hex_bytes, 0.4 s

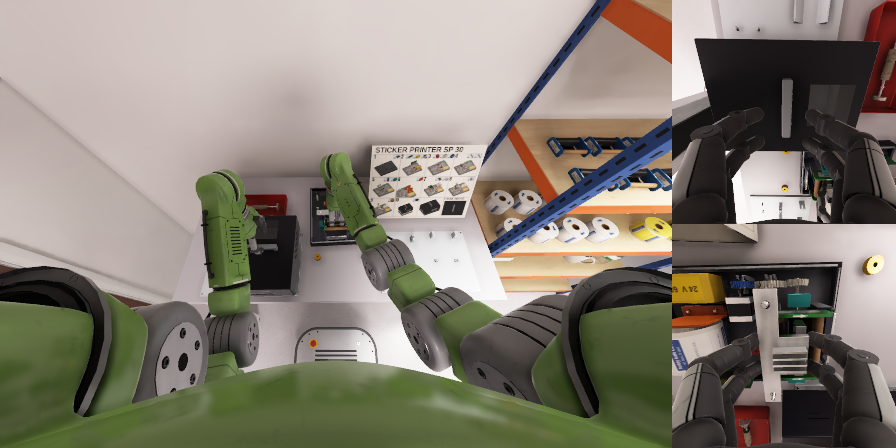R 1 727 456, 0 100 0, 6 0 -100, 47, tips 18 -31 146, 18 32 146, -18 32 146, -18 -32 146. L -251 640 309, 0 100 0, 0 0 100, 46, tips 18 31 147, 18 -31 147, -18 -31 146, -18 31 147. Base. Head 0 60. Camera 827, 0 87 50, 100 0 0

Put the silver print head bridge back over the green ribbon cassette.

8047FC83D800800800BDB8017FC80D80080080D80080080C80080080C800800800800800800A1E800800800800800800800800800800800800800800800800800
